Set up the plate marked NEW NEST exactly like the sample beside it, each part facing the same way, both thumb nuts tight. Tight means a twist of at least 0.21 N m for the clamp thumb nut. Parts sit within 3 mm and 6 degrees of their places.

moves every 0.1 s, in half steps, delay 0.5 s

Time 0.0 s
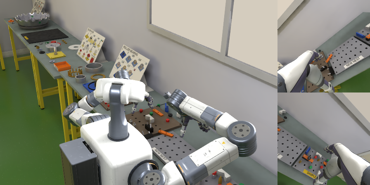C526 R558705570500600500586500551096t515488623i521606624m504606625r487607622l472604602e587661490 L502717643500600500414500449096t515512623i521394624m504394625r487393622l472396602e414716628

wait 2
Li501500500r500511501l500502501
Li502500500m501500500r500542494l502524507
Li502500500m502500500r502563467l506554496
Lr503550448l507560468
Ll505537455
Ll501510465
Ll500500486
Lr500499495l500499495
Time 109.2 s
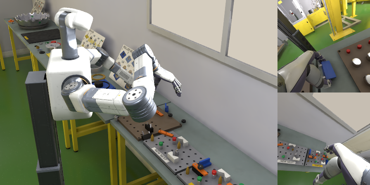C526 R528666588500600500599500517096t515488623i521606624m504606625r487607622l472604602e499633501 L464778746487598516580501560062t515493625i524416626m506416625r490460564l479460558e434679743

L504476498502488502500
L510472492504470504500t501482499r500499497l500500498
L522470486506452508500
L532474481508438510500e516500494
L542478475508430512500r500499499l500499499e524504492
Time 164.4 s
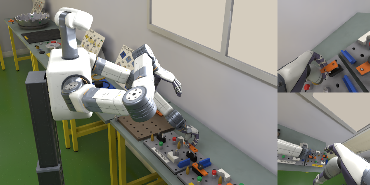C526 R528666588500600500599500517096t515488623i521606624m504606625r487607622l472604602e499633501 L566759618501600501414502450016t515469624i524438625m506438625r490457556l478458551e493686667

L498512500e488522502
L500510500
L500510500
hold
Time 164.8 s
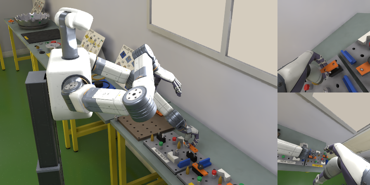C526 R528666588500600500599500517096t515488623i521606624m504606625r487607622l472604602e499633501 L567759618502600501414502450016t516469624i524438625m506438625r490457556l478458551e493686667

L500502500
hold
hold
L500506500
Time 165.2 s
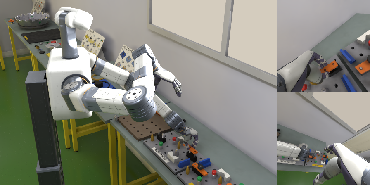C526 R528666588500600500599500517096t515488623i521606624m504606625r487607622l472604602e499633501 L566762618503600499413502450016t516469624i524438625m506438625r490457556l478458551e491690668

L500514500
L500520500
L500518500
L500516500
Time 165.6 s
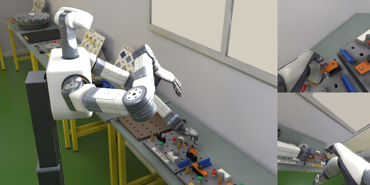C526 R528666588500600500599500517096t515488623i521606624m504606625r487607622l472604602e499633501 L566762618503600499413503450016t516469624i524438625m506438625r490457556l478458551e491691668

L500514498
L500510500
hold
hold
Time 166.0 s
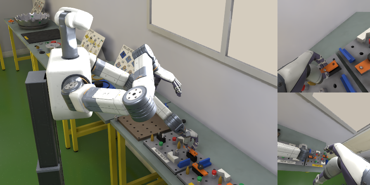C526 R528666588500600500599500517096t515488623i521606624m504606625r487607622l472604602e499633501 L567765618503600499413502450016t516469624i524438625m506438625r490457556l478458551e491692667

Lt502477492i498512496m499510496
L500500500t501492498i499504499m500504499
Lt500501500i500499500m500499500
Lt500503500i500497500m500497500
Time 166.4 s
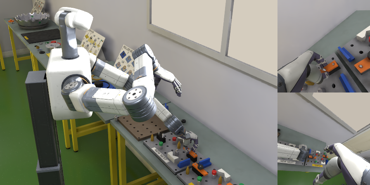C526 R528666588500600500599500517096t515488623i521606624m504606625r487607622l472604602e499633501 L566767618503600499413503450016t516469624i524438625m506438625r490457556l478458551e490693665

Lt500505500i500495500m500495500
Lt500506500i500493500m500493500r500502504l501502504
Lt500504500i500495500m500495500l500501503
Li500498500m500498500r500502507l501502506
L500492500500502500500t499500500r500500504l500501503
L498476504r500500504l500500503
L496460522500504500500t500497500i500502500m500501500r500501503l501500503
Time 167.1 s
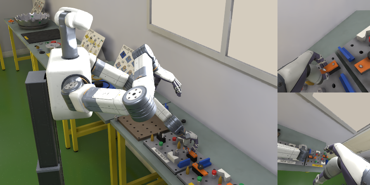C526 R528666588500600500599500517096t515488623i521606624m504606625r487607622l472604602e499633501 L566767618503600499413503450025t516474624i524434625m506434625r490457556l478458551e490693665

L489450554500508500500t501491499i499504499m500504499r500501501l501500501
L484454586502512498500t500497500i499502500m500502500r500500502l501501502e496474614
L480466606502514498500t500492498i499505499m500505499r500500499l500500499e486474624
L480482614500514500500t499503501i500499501m500499501r500500501l500500501e476476622
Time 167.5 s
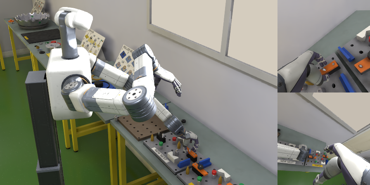C526 R528666588500600500599500517096t515488623i521606624m504606625r487607622l472604602e499633501 L566767618503600499413503451031t515477624i524430625m506430625r490459563l478460556e490692667

L478490614500514500500l500500501e464482615
L480496614500514500500e458482607
L478498614502514498500m500499500e452480601
L480500614500514500500e448478593
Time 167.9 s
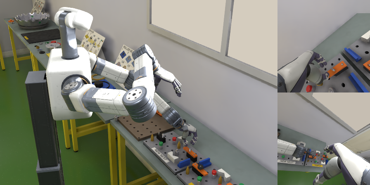C526 R528666588500600500599500517096t515488623i521606624m504606625r487607622l472604602e499633501 L564758629505600500410504456023t516471624i523433625m506433625r490460565l479461559e490688685

L478500614500514500500e444478587
L480500618500514498500e440476583
L480500616502514498500e439474577
L480498616502514498500e441472569
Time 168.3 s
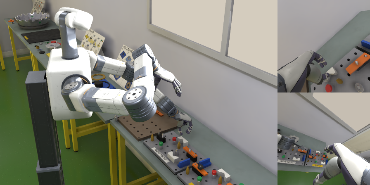C526 R528666588500600500599500517096t515488623i521606624m504606625r487607622l472604602e499633501 L560756651505600500407505465026t515473625i523432626m506432626r490460566l479461560e482685707

L478500616500514500500e439472563
L478500614500514498500e439472557
L480500616500512498500e441472549
L478500618500514498500e447470543
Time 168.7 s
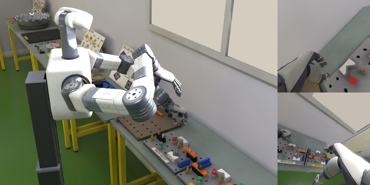C526 R528666588500600500599500517096t515488623i521606624m504606625r487607622l472604602e499633501 L556756673506600500404506474026t515474625i523432626m506432626r490460566l479461560e471680722

L480498618500514498500
L480498616500514498500
L478500614500514498500
L480502606500512500500
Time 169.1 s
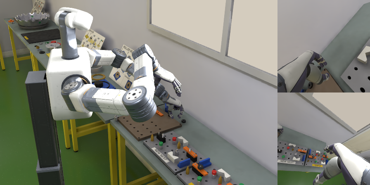C526 R528666588500600500599500517096t515488623i521606624m504606625r487607622l472604602e499633501 L552756695507600500402507483027t515474625i523432626m506432626r490460566l479461560e459675734

L482502592500510500500e490464512
L489502576500508498500
L489504570500508498500e498480504
L491508564500508500500e494504502
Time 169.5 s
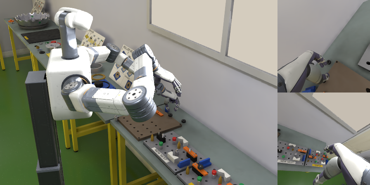C526 R528666588500600500599500517096t515488623i521606624m504606625r487607622l472604602e499633501 L548756717508600500401508492027t515474625i523432626m506432626r490460566l479461560e450669740

L491510562502508500500e480532504
L489512562500508500500e472548501
L489520560500508498500
L493532558500510498500
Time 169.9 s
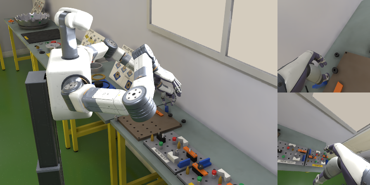C526 R528666588500600500599500517096t515488623i521606624m504606625r487607622l472604602e499633501 L545756734509600499400509498027t515474625i523432626m506432626r490460566l479461560e449663742

L495542542
L500536522500506498500
L502522506
L502510500
